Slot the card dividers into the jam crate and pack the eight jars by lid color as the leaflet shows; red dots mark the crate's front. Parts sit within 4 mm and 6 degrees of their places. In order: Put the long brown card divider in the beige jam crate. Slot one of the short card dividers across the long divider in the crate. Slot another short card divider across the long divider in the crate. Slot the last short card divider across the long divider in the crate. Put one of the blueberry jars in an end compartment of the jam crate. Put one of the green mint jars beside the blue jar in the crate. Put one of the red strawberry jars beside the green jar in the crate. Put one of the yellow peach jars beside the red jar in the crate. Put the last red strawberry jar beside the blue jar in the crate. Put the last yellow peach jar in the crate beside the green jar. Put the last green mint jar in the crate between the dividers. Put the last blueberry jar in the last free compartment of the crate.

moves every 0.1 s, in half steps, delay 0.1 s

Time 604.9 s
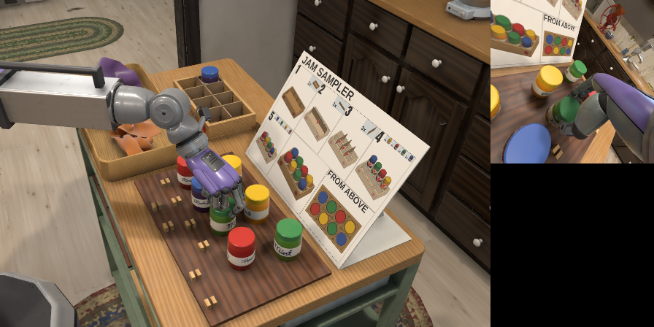C539 R491673430500600500583500444045t515515622i524575623m506575623r492530575l483531566e441623447

R500494500t501520496r500499496l501500496
R498476500r500499496l501499496
R498452500m500487497r500499496l500499496
R498432500t501522495i499489499r500499496l500500497
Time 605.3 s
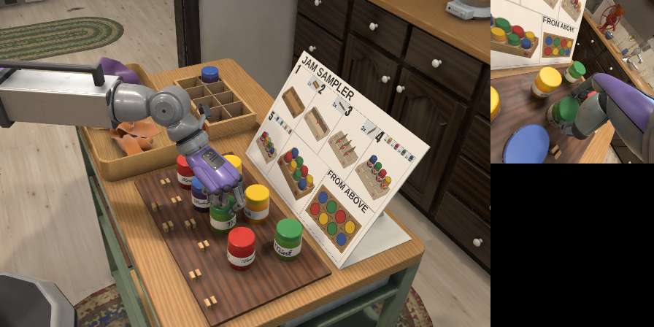C539 R491668430500600500583500444044t515515622i524574623m506574623r492529571l484530561e441620447

R500422504500498500500r500499496
R498424520m500487496r500499496l500501498
R495436541500496500500r500500496
R495450565500494500500
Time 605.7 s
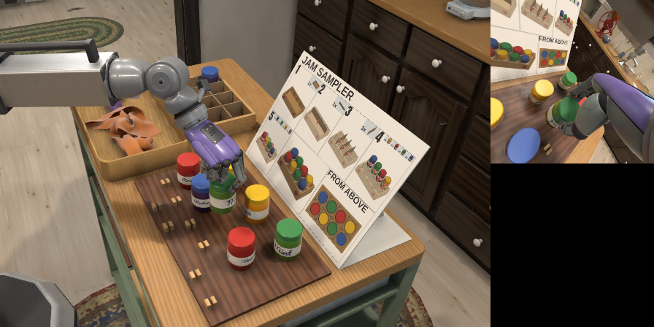C539 R491653436500600500584500446044t515515622i525574623m506574623r492528566l483531557e441607450

R495462585500494500500
R494476601500494500500r500500497
R494486609500492500500
R495494615502490500500
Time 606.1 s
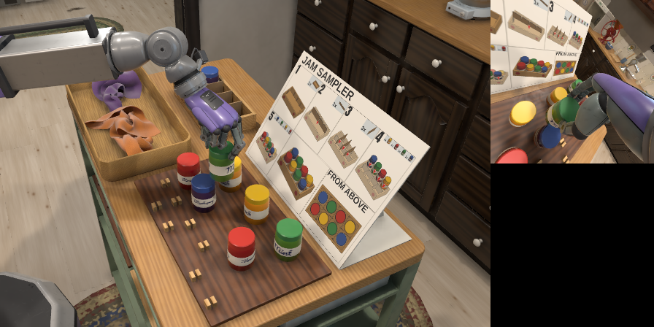C539 R490649454500600499586500450044t515515622i525574623m506574623r492528565l483531557e439603466

R493498617502490500500
R491498615500492500500
R491496613500492500500
R489496617502492500500
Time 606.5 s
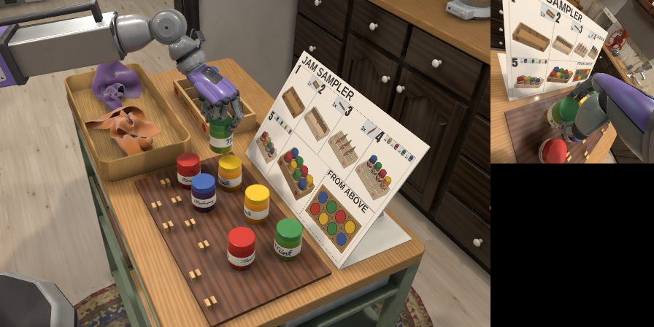C539 R489649478500600499589500455044t515515622i525574623m506574623r492528565l483531557e437603485

R487496619502490500500
R487496617502490500500
R489496615502490500500
R491494613500492500500
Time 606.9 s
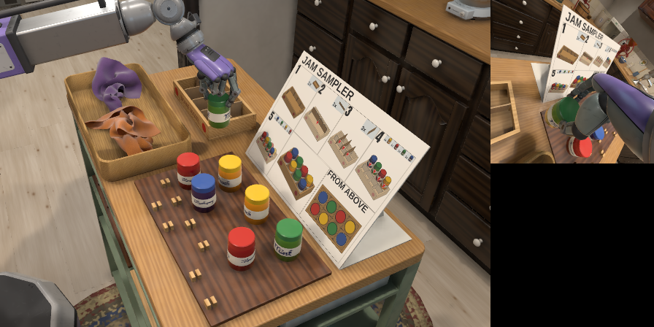C539 R486649503500600500592500461044t515515622i525574623m506574623r492528565l483531557e435603504

R493494611500492500500
R492496609502490500500
R490500605502490500500
R491500611502492500500
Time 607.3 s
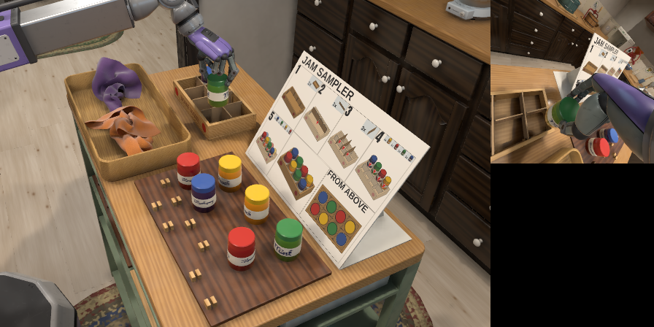C539 R485649526500600500594500467044t515515622i525574623m506574623r492528565l483531557e434603523

R491498613500492500500
R491498613500492500500
R490500607502494500500
R491502591
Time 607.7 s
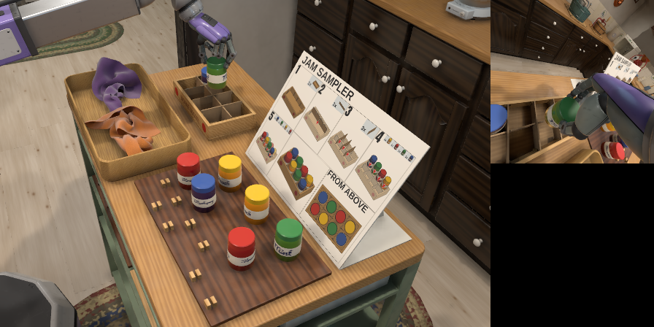C539 R483649552500600500596500472044t515515622i525574623m506574623r492528565l483531557e433603542

R492502573502498500500
R494506549
R496510526
R497508510
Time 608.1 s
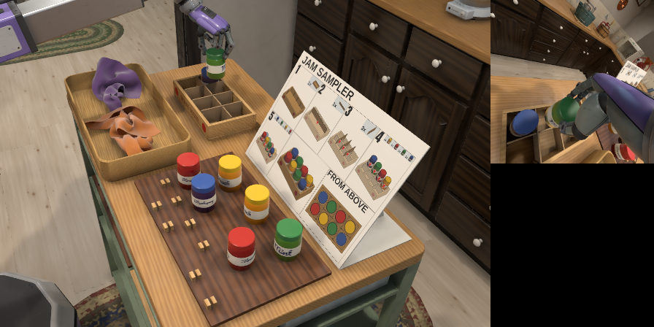C539 R482651561500600500596500473044t515515622i525574623m506574623r492528565l483531557e433605552

hold
hold
hold
Rt503522495
hold
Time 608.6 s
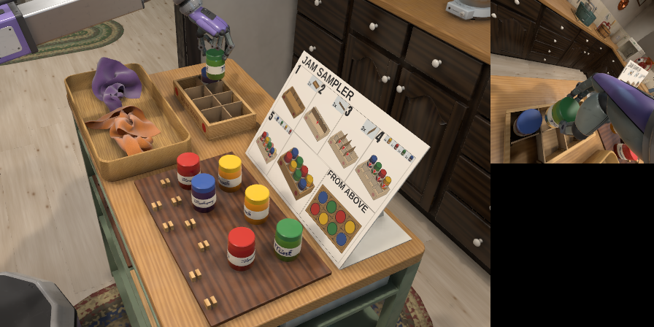C539 R482652562500600500596500473044t515515622i525574623m506574623r492528564l483531557e433605552

R500496496
R500496494
hold
hold
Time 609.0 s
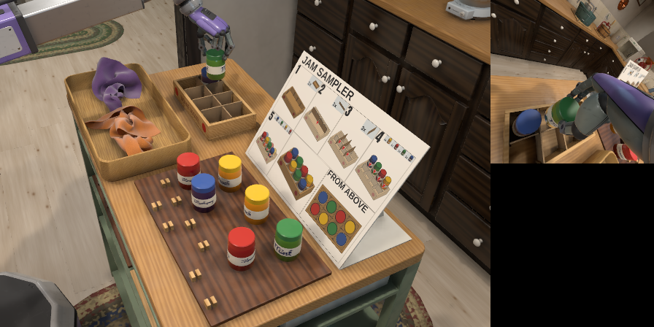C539 R482652561500600500596500473044t516515622i525574623m506574623r492528565l483531557e433605552

hold
R504514498t500522495
R508534495
R510554495
R508562497
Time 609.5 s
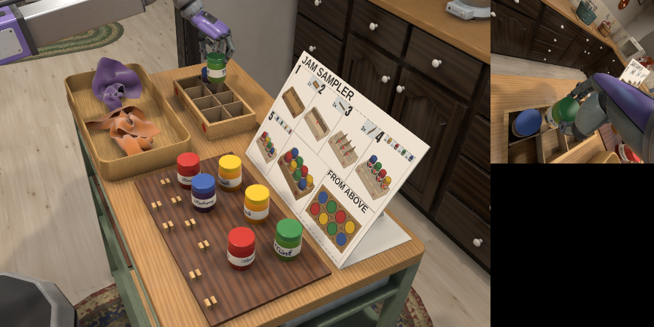C539 R484659561500600500596500473044t515515622i525574623m506574623r492528564l483531557e434611551

R502560498
R498552498
R498540498
R498528500
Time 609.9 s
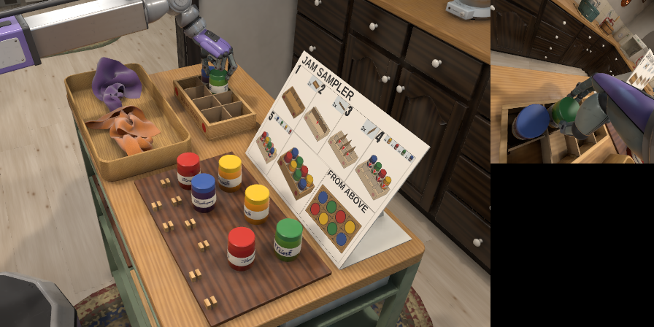C539 R484669561500600500596500473044t515515622i525574623m506574623r492528564l483531557e435621551

R498512500
hold
hold
R500502498t501517497i499492499m500490497
R500504498t500506499i499497499m500497499r500500499
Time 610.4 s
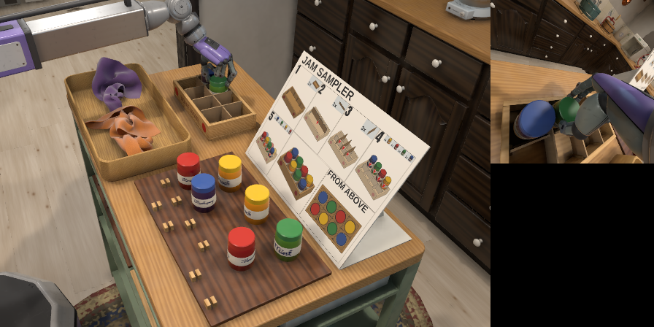C539 R484672561500600500596500473044t515515622i525574623m506574623r492528564l483531557e435623552

Rt500499500i500501500m500501500r500500499l499500500
Rr499500500l500500499
Rt500499500i500501500r499500500l501500500
Rt500499500m500501500r500500501l501500500
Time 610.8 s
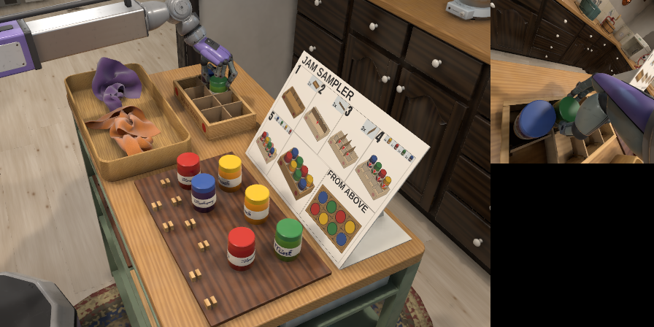C539 R484673561500600500596500473048t515513622i525576623m506576623r492528564l482531556e435623552

Rt500497500i500503500m500503500r501500500
Rt500494500i500507500m500509500r500500503l500500502
Rt500492500i499511500m500511500r500501506l500500508
R498488494i499510500l500500506
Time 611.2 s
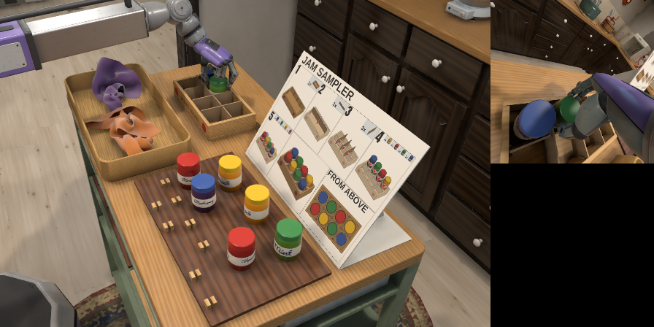C539 R484673561500600500596500473061t515507622i525583623m506584623r492528568l483531559e435624552

R497468486t500498500i499506500l500501509
R494454468t500502500r499501503l500501505
R489458439r499501503l499501505
R487470411r499501503l500501504
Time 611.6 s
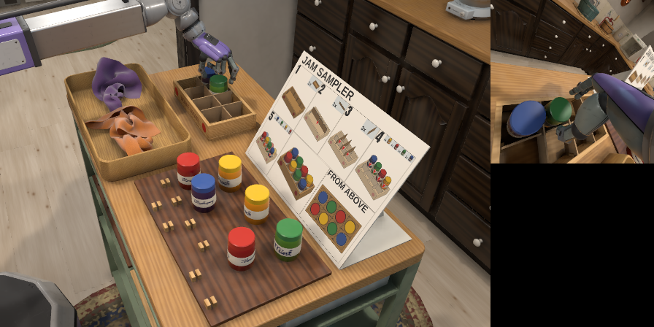C539 R483666552500600500596500473067t515506622i524589623m506588623r491530574l482532567e433618546

R484478395i500499500r500501503l500501502
R481484389r500501503l500501502
R479492389l500501502
R479496391
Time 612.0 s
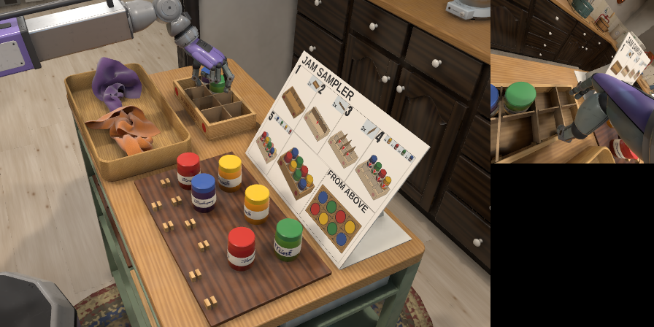C539 R480663532500600501596500473066t515507622i524588623m506588623r491531578l482532569e429615526

R483494389l501500502
R483494387
R483492387
R481494387
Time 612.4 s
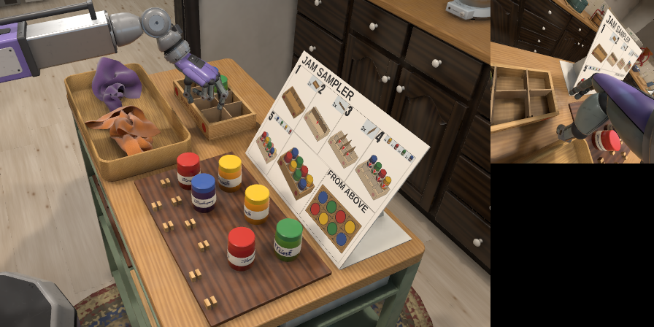C539 R476662506500600501596500473066t515507622i524588623m506588623r491531579l482532570e424615506

R481498385
R481502385
R481502385
R481504391
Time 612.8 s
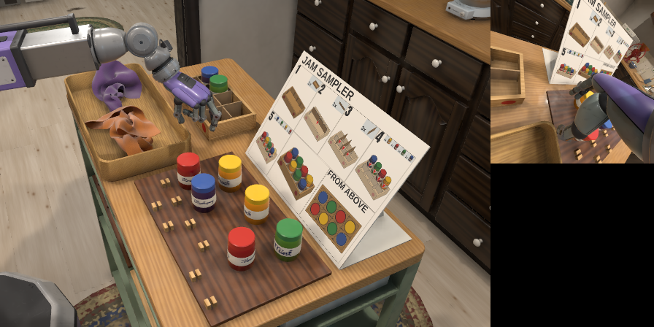C539 R473663485500600501596500473066t515507622i524588623m506588623r491531579l482532570e420615486

R484508403
R486514423
R488518445
R491514467
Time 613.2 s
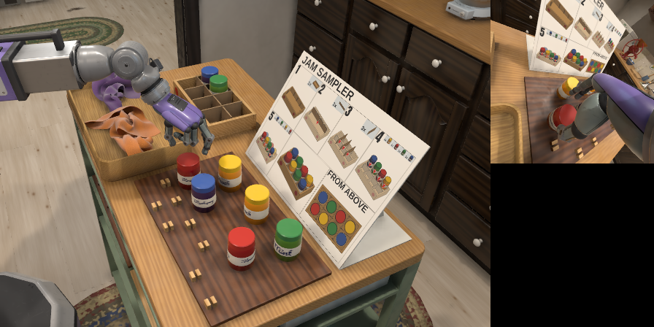C539 R470665469500600501596500473066t515507622i524588623m506588623r491531579l482532570e417618472

R497506484
hold
hold
hold
hold
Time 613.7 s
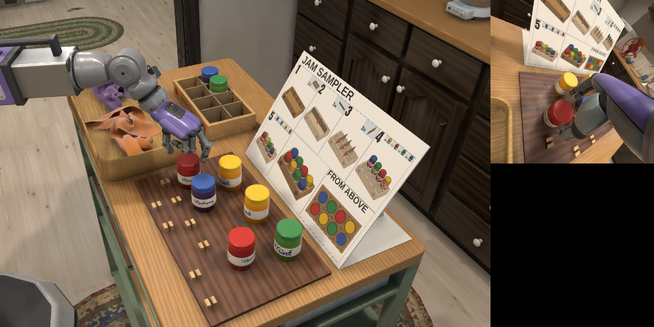C539 R469666467500600500596500473066t515507622i524588623m506588623r491531579l482532570e416618470

R498500502
hold
R498500502
hold
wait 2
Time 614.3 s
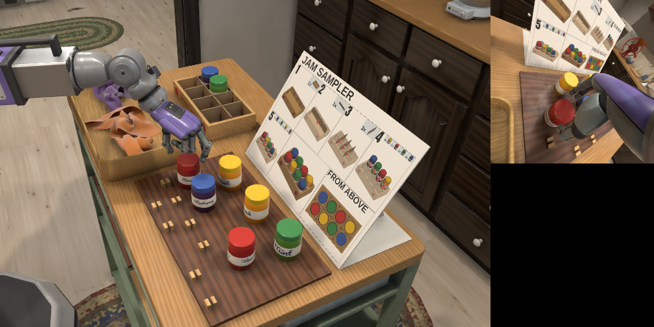C539 R469667467500600500596500473066t515507622i524588623m506588623r491531579l482532570e416619471

R500512500t500503500i500497500m500497500
R500524500t500507500i500493500m500493500
R500526498t500510500i500490500m500490500
R500522498t500510500i500489500m500489500
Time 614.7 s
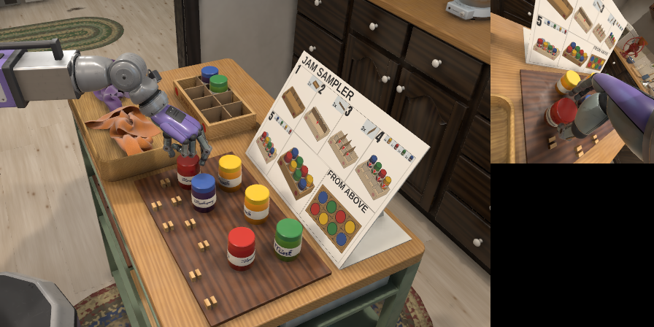C539 R469670467500600500596500473054t515513622i524581623m506581623r491531579l482532570e416622471

R500512500i500489500m500489500
R500504500t500497500i500499500m500498500
Rt501503499i499497500m500497499r500499498l500500499
Rt502514497i499494499m500494497r500499496l501499496
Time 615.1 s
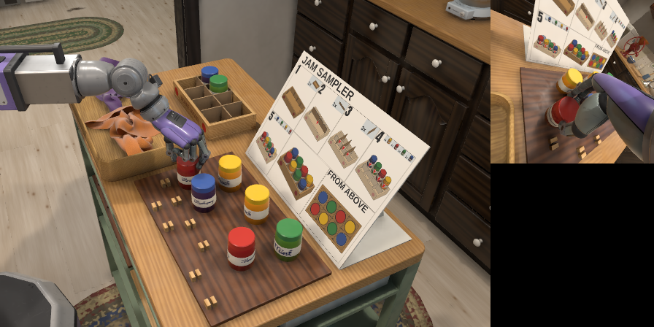C539 R470672467500600500596500473048t515514623i524577623m506577624r491531579l482532570e417623471

Rt502520496i499491499m500491497
Rr500499496l502499496
Rt502521495i499487498m500487497r500499496l502500496
Rr500499496l501500496
R500494500r500499496l501499496
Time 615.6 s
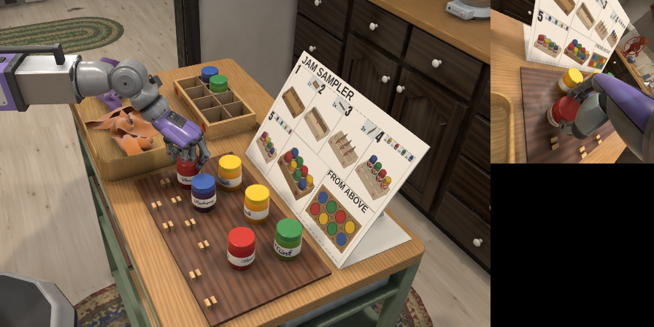C539 R470672467500600500596500473045t515516622i524576623m506575623r492530573l484531564e417623471

R500478500t501522495r500499496l500499496
R500456500r500499496l500500496
R500436504r500499496
R501426510r500499496l500501498
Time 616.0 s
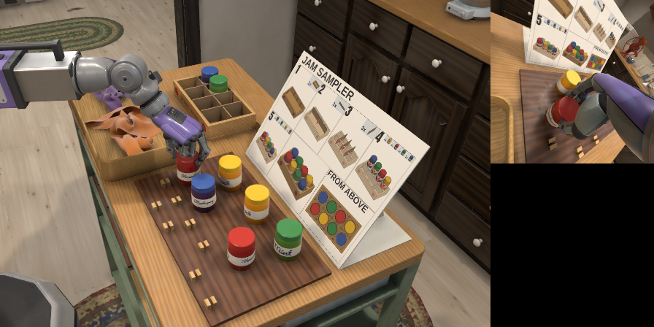C539 R470667467500600500596500473045t515515622i524575623m506575623r492529569l483531559e417617471

R506432532i499489499r500500496
R514444555
R522460579
R526470596m500489497r500500497l501500500
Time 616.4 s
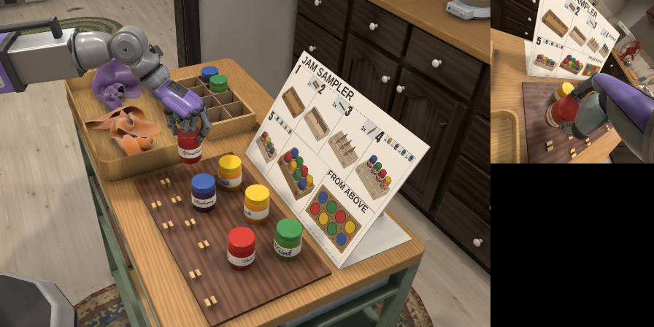C539 R473653478500600500596500472045t515515622i524575623m506575623r492528566l483531557e420607480

R529480610
R529488618
R531494618
R531496616
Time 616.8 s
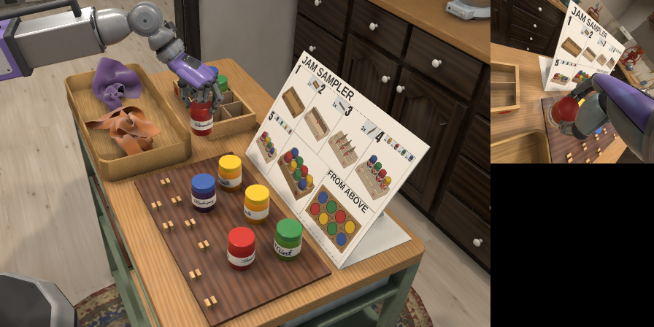C539 R478651498500600500596500472045t515515622i524575623m507575623r492528565l483531556e427605500

R527498616
R525500618
R527496616
R531494612
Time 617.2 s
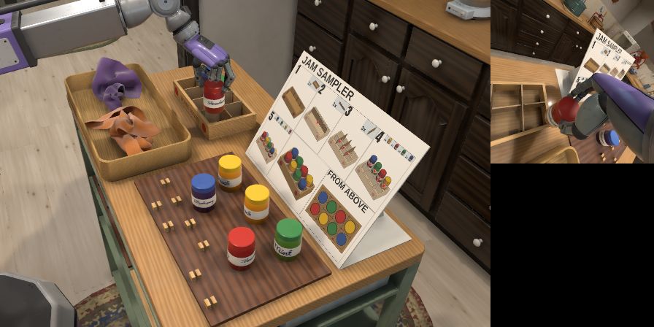C539 R484651523500600500596500472045t515515622i524575623m507575623r492528565l483531556e434605521

R528494598
R521498587t503523494r500501498
R515498565
R510498545
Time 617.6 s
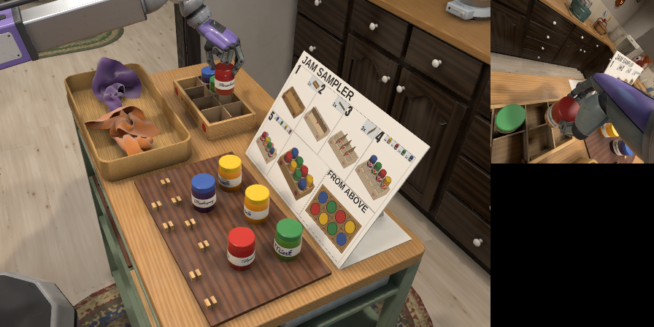C539 R490651544500600500596500472045t516515622i524575623m507575623r492529564l483531556e440604537

R502498522t501521495i498488498
R498498506
hold
hold
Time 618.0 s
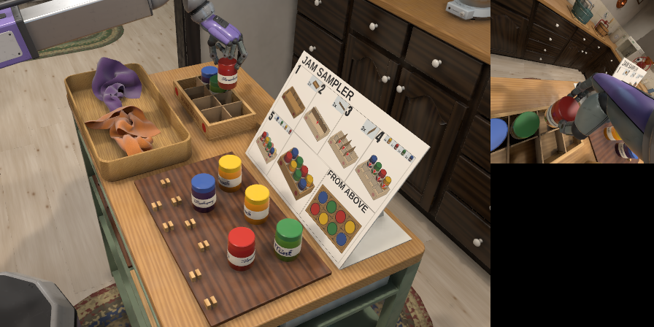C539 R491651547500600500596500473045t516515622i524575623m507575623r492529564l483531556e440605540

hold
hold
R498496496
hold
hold
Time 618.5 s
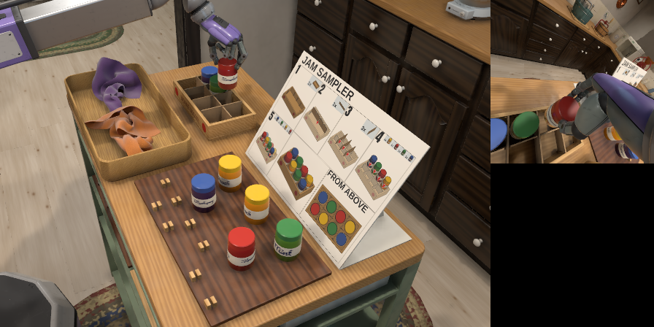C539 R491651547500600500596500473045t516515622i524575623m506575623r492529564l483531556e440605540

R500496498
hold
R498500498
R498516496
R498534494
R498552496
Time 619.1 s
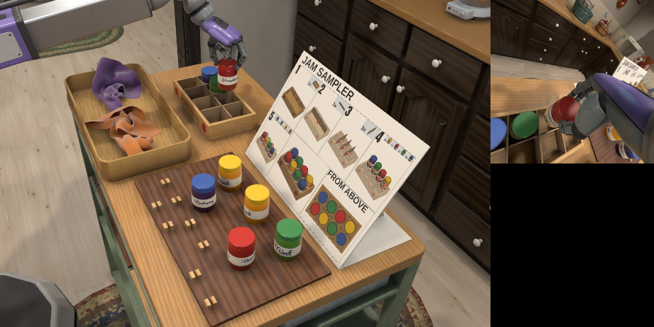C539 R491654547500600500596500473045t516515622i524575623m506575623r492529564l483531556e440608539

R498564498
R496564500t500521495
R494556500
R496540500500500500500
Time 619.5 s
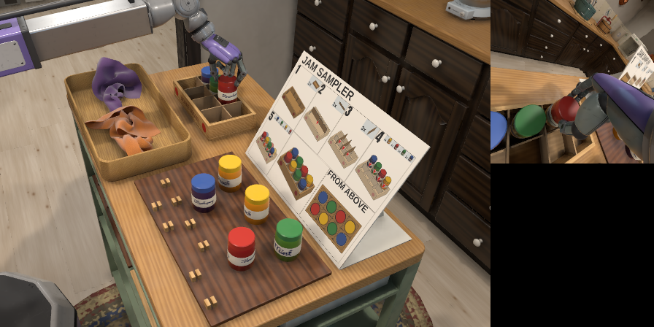C539 R490667547500600500596500473045t516515622i524575623m506575623r492529564l483531556e440619539

R498528498
R500512498
hold
R498498498
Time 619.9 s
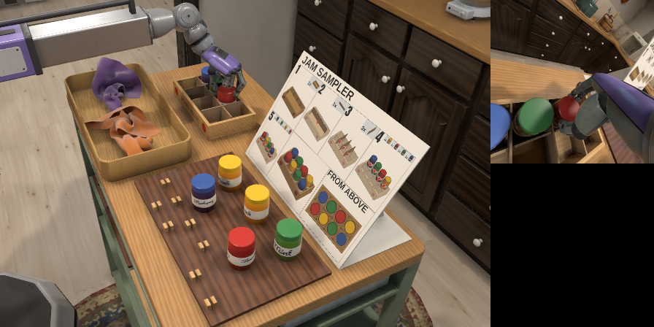C539 R490672547500600500596500473045t515515622i524575623m506575623r492529564l483531556e440623539

hold
R498500498t500516497i499491499m500492498
R500498498t500505500i500497500m500497500r500500499
Rt500499500i500501500m500501500r500500499l501500500
Rr499500500l499500500
Ri500501500m500501500r499500500l499500500
Rt500499500i500501500m500501500r500500499l500500501
Rt500497500i500503500m500503500r501500500l501500500
Rt500494500i500507500m500509500r500500503l501499504
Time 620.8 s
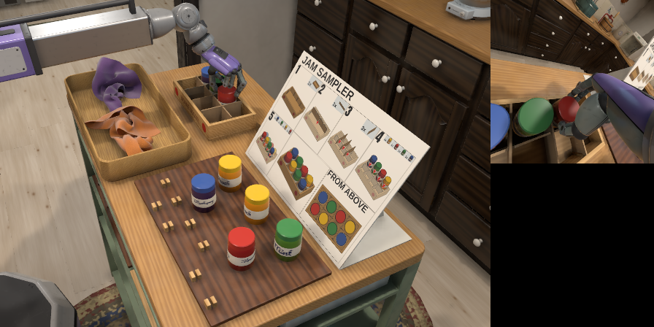C539 R490672547500600500596500473051t515512622i524578623m507578623r492529564l483531556e440623539

R498496498t500492500i500510500m500511500l500499507
R499482492t500495500r499501509l500500506
R501466482t500499500l499501509
R503460458m500501500
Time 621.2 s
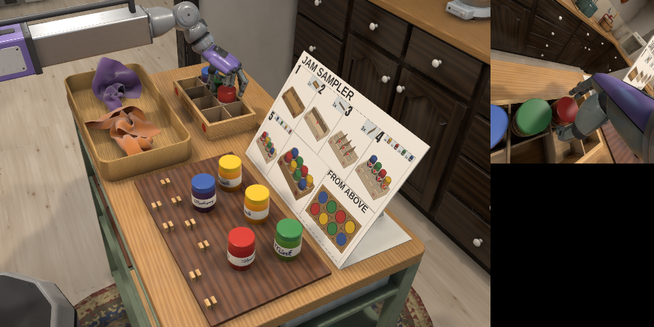C539 R491669545500600500596500473067t515506622i524588623m507588623r492529573l483531563e440620538

R503466434r500501503l500501503
R501476408r500501503l500501502
R502482392l500501502
R501488388r500501502
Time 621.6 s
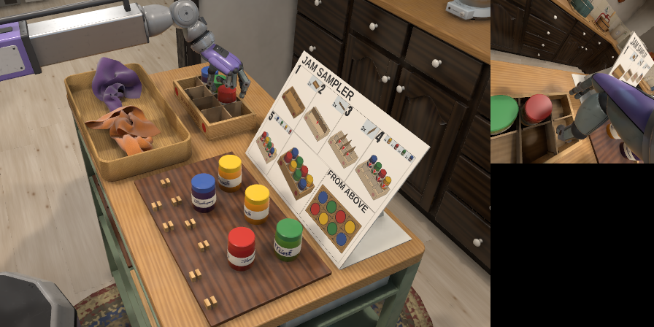C539 R491664528500600500596500473067t515507622i524588623m507588623r492530577l482532568e440616523

R502492392l500501503
R500498392
R499500390
R501500384
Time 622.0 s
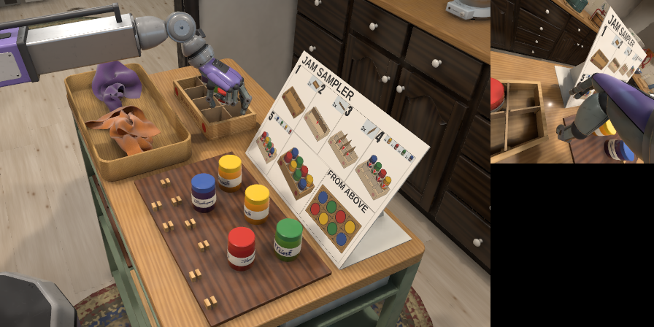C539 R492664505500600500596500473067t515507622i524588623m507588623r492531578l482533570e439616503

R503498383
R505498381
R507500385
R506502393
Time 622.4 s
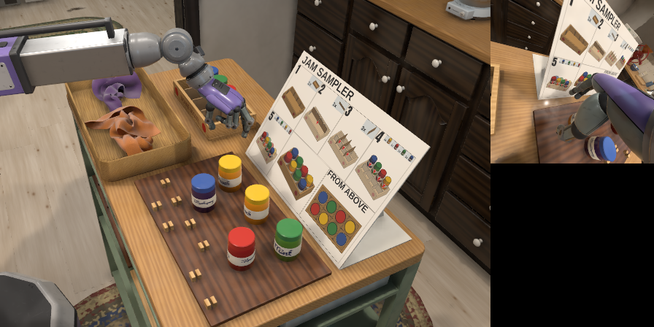C539 R493664481500600500596500473067t515507622i524588623m507588623r492531578l482533570e440616483

R505504405
R501506430
R500510454
R498508478
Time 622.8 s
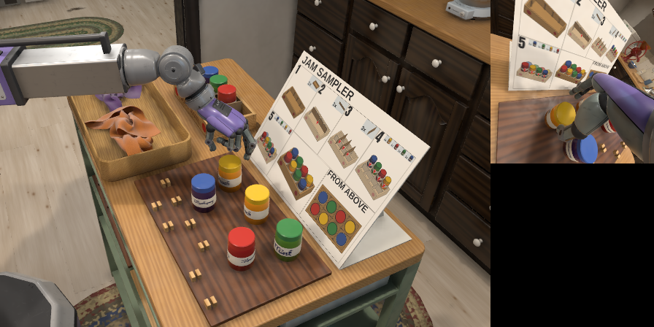C539 R494665466500600500596500473067t515507622i524588623m507588623r492531578l482533570e441617470

hold
hold
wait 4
R498500502
hold
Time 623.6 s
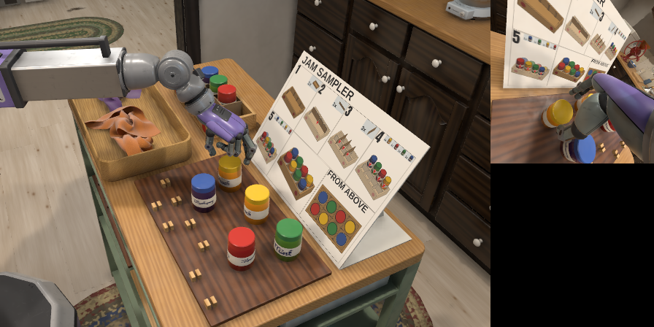C539 R494666465500600500596500473067t515507622i524588623m507588623r492531578l482533570e441618469

hold
hold
R498510502t500503500i500499500m500497500
R498524504t500507500i500496500m500494500
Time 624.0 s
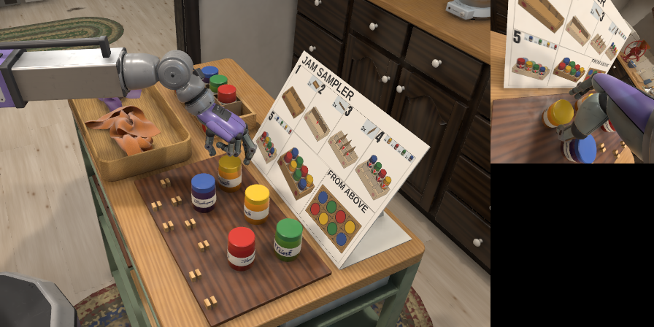C539 R494667465500600500596500473066t515507622i524588623m507588623r492531578l482533570e441619469

R500530504t500510500i500492500m500491500
R500526502t500510500i500490500m500489500
R500514500i500490500m500489500
Rt500494500i500490500m500489500
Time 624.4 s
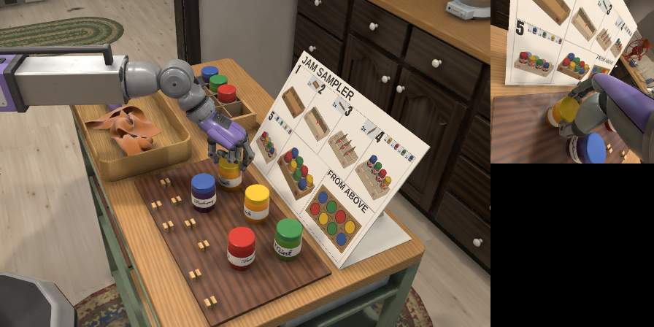C539 R494672466500600500596500473048t515515623i524578623m507578624r492531578l482533570e441623470

Rt500496499i499500500m500498499
R498502500t500507498i499498499m500497498r500500498l501499499
Rt501519497i499497499m499496498r500499496l501499496
Rt501523496i499491499m499492498l502499496
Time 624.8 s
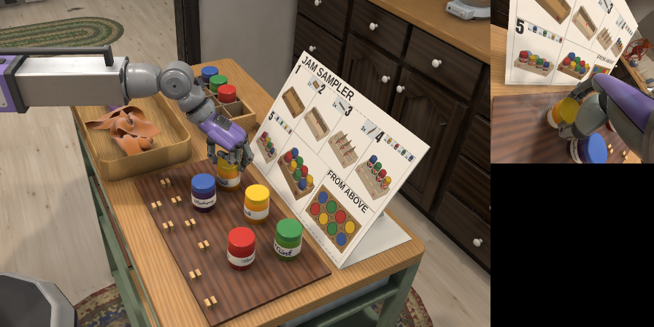C539 R494673466500600500596500473047t516514622i524576623m506576623r492531577l482532569e441623470

Rt501519496r500499496l502499496
Rt501521495i499487498m500487497r500499496l502500496
R500496500r500499496l501499496
R500478500t501520496r500499496l501499496
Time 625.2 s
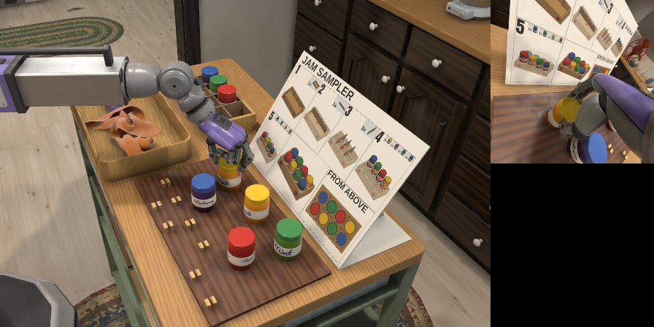C539 R494672466500600500596500473045t516515622i524575623m506575623r492530572l484531563e441623470

R500458504r500499496l500499496
R499442514r500499496
R500436528t501521495r500499496l500500498
R499438544i499489499r500499496l500501498
